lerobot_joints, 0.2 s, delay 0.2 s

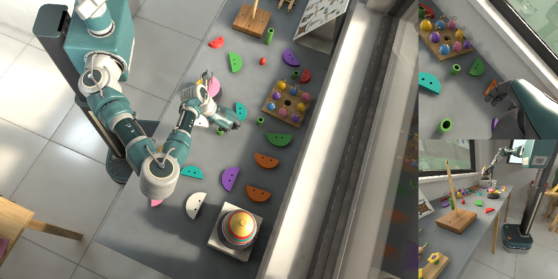R joints 101 55 -118 136 43 -75 97, 446 -137 964, 0 -1 -100, 100 -10 0, 66, tips 15 7 124, 24 87 126, 7 87 125, -10 40 66, -21 39 60. Torso joints 727. Base. Camera 384 -652 2061, 1 38 -93, 100 6 4
{"j1.pos": 101.3, "j2.pos": 54.9, "j3.pos": -117.6, "j4.pos": 135.5, "j5.pos": 42.6, "j6.pos": -74.5, "j7.pos": 97.1, "grip.pos": 68, "thumb_x.pos": 15.3, "thumb_y.pos": 6.6, "thumb_z.pos": 124.4, "index_x.pos": 23.6, "index_y.pos": 87.1, "index_z.pos": 125.9, "middle_x.pos": 6.7, "middle_y.pos": 87.0, "middle_z.pos": 124.9, "ring_x.pos": -10.0, "ring_y.pos": 40.0, "ring_z.pos": 65.7, "little_x.pos": -21.4, "little_y.pos": 39.1, "little_z.pos": 60.0, "t1.pos": 726.8, "forward.pos": 0.0, "left.pos": 0.0, "turn_left.pos": 0.0}

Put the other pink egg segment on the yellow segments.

{"j1.pos": 98.4, "j2.pos": 71.1, "j3.pos": -123.1, "j4.pos": 133.8, "j5.pos": 34.6, "j6.pos": -61.1, "j7.pos": 83.6, "grip.pos": 68, "thumb_x.pos": 15.4, "thumb_y.pos": 6.6, "thumb_z.pos": 124.4, "index_x.pos": 23.5, "index_y.pos": 86.5, "index_z.pos": 125.8, "middle_x.pos": 6.8, "middle_y.pos": 87.0, "middle_z.pos": 124.9, "ring_x.pos": -10.0, "ring_y.pos": 39.9, "ring_z.pos": 65.2, "little_x.pos": -21.3, "little_y.pos": 39.1, "little_z.pos": 60.1, "t1.pos": 729.4, "forward.pos": 0.0, "left.pos": 0.0, "turn_left.pos": 0.0}
